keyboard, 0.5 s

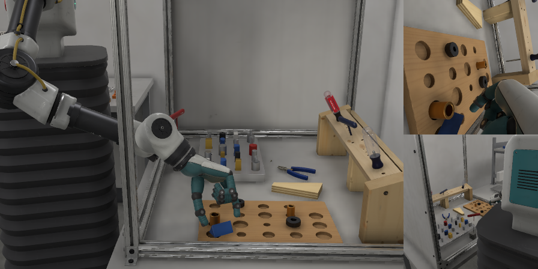R 37 479 890, 24 86 -46, 89 0 45, 42, tips 15 7 125, 15 85 126, 6 43 74, -9 40 66, -21 39 59. Base. Camera 1315, 0 32 95, 100 1 0

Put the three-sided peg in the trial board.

> f7 x6 thumb 0 2 -1 index 0 -4 0 middle 0 0 -2 ring 0 0 -2 little 0 1 0
